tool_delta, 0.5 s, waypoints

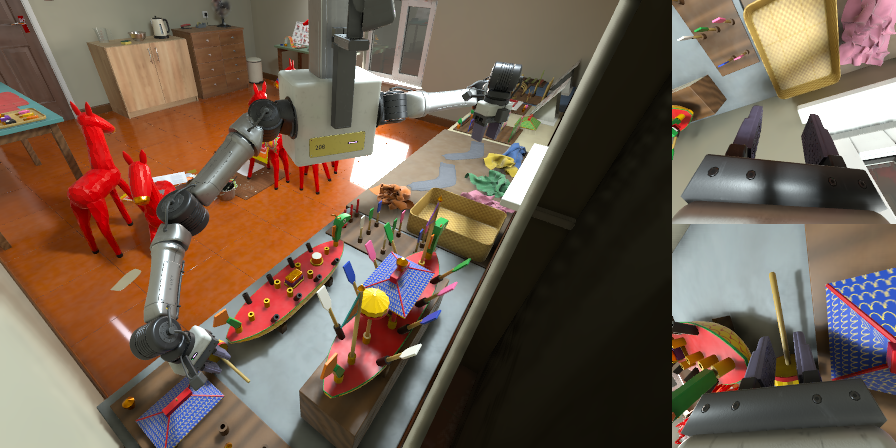R -255 756 408, 55 82 18, -51 49 -70, 25. L 490 382 973, 0 100 0, 92 0 40, 50. Base. Camera 1552, 3 62 79, 100 -4 0

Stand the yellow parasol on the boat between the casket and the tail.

R501499530500501502500 L500500500 B500500500
